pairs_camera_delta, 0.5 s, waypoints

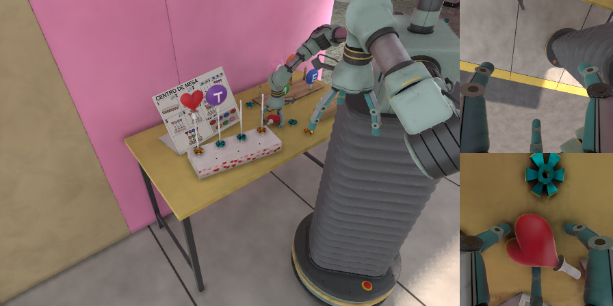R 237 -177 1649, 1 77 63, -50 55 -67, 97, tips 0 -56 147, 50 29 147, -49 28 147. L 274 -86 749, 4 75 66, 20 -66 73, 142, tips 0 82 147, 71 -41 147, -71 -41 147. Base. Camera 988, -4 -75 -66

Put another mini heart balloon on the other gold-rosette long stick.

R: position x=+0 y=+1 z=+0 rotation rx=+0.5 ry=+0.4 rz=+0.4 grip=-11 thumb thumb_x=+0 thumb_y=+2 thumb_z=+0 index index_x=-7 index_y=-4 index_z=+0 middle middle_x=+6 middle_y=-3 middle_z=+0 | L: position x=+0 y=+0 z=+0 | base forward=+0 left=+0 turn_left=+0.0
